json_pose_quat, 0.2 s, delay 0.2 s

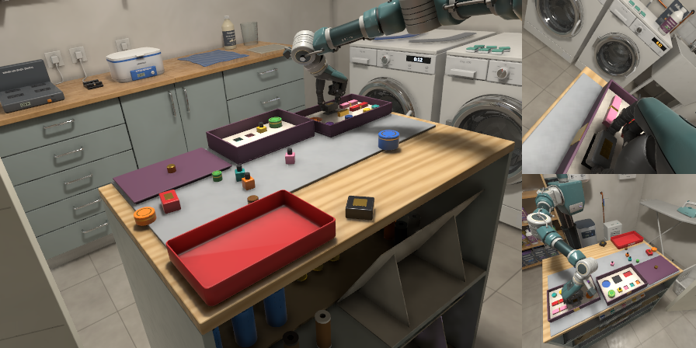R 619 -459 53, 0 -1 -100, -42 -91 1, 27, tips 15 18 124, 15 74 125, 6 45 62, -10 42 56, -22 42 51. Base. Camera 159 695 449, 49 -75 -45, -86 -50 -10
{"arm": {"position": [0.619, -0.459, 0.053], "rotation": [0.003, 0.976, -0.216, -0.001], "gripper": 0.027, "thumb": [0.015, 0.018, 0.124], "index": [0.015, 0.074, 0.125], "middle": [0.006, 0.045, 0.062], "ring": [-0.010, 0.042, 0.056], "little": [-0.022, 0.042, 0.051]}, "base": [0.000, 0.000, 0.000]}

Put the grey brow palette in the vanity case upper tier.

{"arm": {"position": [0.619, -0.459, 0.047], "rotation": [-0.011, 0.976, -0.216, 0.032], "gripper": 0.012, "thumb": [0.016, 0.029, 0.122], "index": [0.016, 0.062, 0.123], "middle": [0.006, 0.044, 0.063], "ring": [-0.010, 0.043, 0.056], "little": [-0.021, 0.041, 0.052]}}
